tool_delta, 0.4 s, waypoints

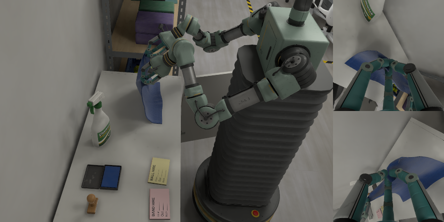R -35 827 1267, -78 59 -20, 61 79 -2, 3, tips 0 -9 148, 9 4 146, -9 4 147. L -45 826 1060, -63 77 15, -77 -64 6, 0, tips 0 6 147, 6 -1 145, -11 -6 146. Camera 1929, 4 69 72, 100 -6 0

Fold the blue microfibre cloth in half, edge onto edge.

R522497595506517502521t500526483i472485479m528485478 L511524595506511494524t500475483i475511480m528516478
